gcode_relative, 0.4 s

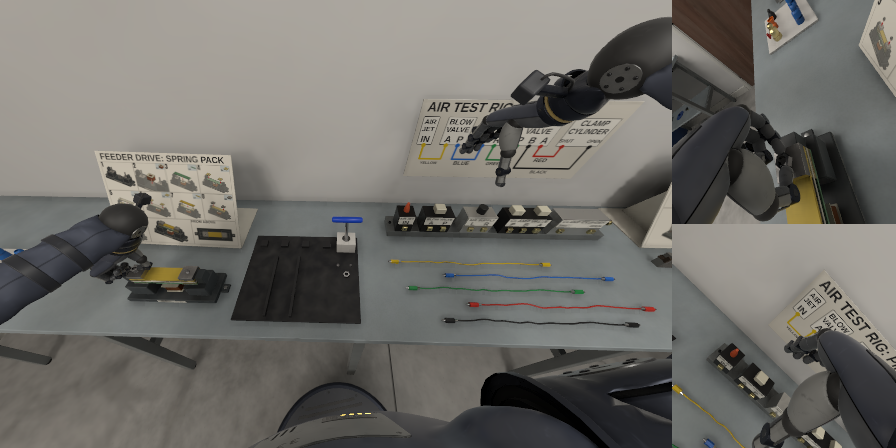R 467 -380 357, 0 0 -100, 100 0 0, 96, tips 15 -12 123, 21 106 124, 4 106 125, -13 107 122, -28 104 102. L 517 455 91, 1 0 -100, -1 -100 0, 7, tips 17 -30 106, 18 -60 108, 7 -44 74, -10 -40 66, -21 -39 59. Base. Camera 127 -13 618, 65 -12 -75, -18 -98 0

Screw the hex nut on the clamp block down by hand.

T2 G91 G1 X0.7 Y0.7 Z-0.7 A0.0 B0.2 C-26.7 S0.0
T2 M100 (thumb) 1.2 -4.4 -0.2
T2 M100 (index) 1.0 5.0 -2.0
T2 M100 (middle) 0.0 -0.1 -3.6
T2 M100 (ring) 0.0 0.0 -3.5
T2 M100 (little) 1.5 -1.0 -4.4
